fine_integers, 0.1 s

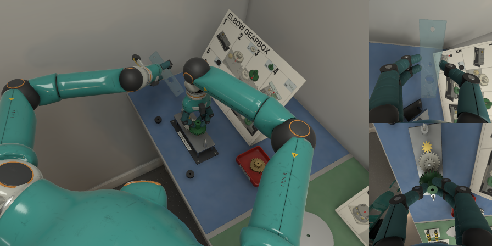R 498 13 122, 1 -3 -100, 71 -70 3, 8, tips 0 -12 145, 12 11 146, -12 15 147. L 662 205 141, 82 -5 -58, 42 -63 65, 34, tips 0 26 145, 12 -26 146, -12 -25 146. Base. Camera -32 -160 895, 54 22 -81, 37 -93 -1
49763,1333,12204,28719,12031,18,780,0,-1206,14545,1151,1098,14642,-1152,1470,14665,66226,20497,14069,22375,10269,11292,3410,0,2569,14530,1152,-2553,14613,-1151,-2549,14599,0,0,0

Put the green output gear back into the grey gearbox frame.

49750,1340,11817,28727,12031,28,0,0,376,13848,1152,-50,14160,-1151,-8,14084,66209,20499,14109,22373,10266,11290,1916,0,489,13749,1151,-943,14114,-1151,-779,14019,3,-7,0
